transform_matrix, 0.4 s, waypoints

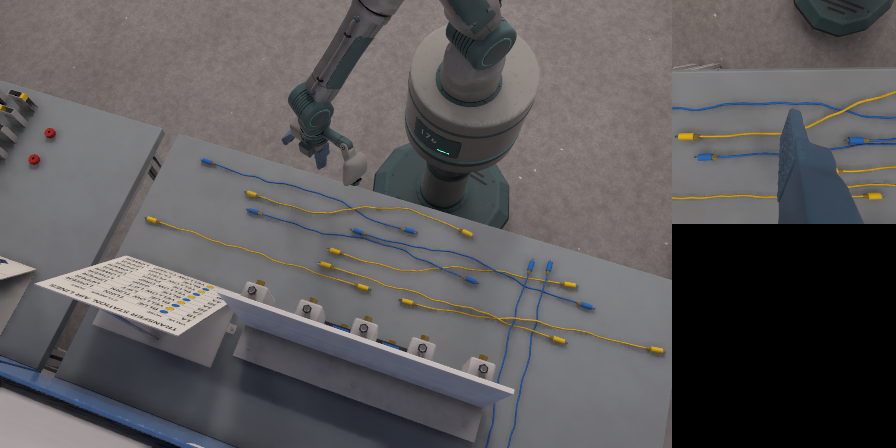R 458 -167 147, 0 0 -100, 0 100 0, 90. Base. Camera 946 328 1437, -27 -26 -93, -60 80 -5
matrix: -1.000 0.000 -0.002 0.458 0.000 1.000 0.001 -0.167 0.002 0.001 -1.000 0.147; gripper: 0.090
base: 0.000 0.000 0.000

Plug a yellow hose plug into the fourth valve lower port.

matrix: -1.000 0.000 -0.001 0.458 0.000 1.000 0.001 -0.167 0.001 0.001 -1.000 0.055
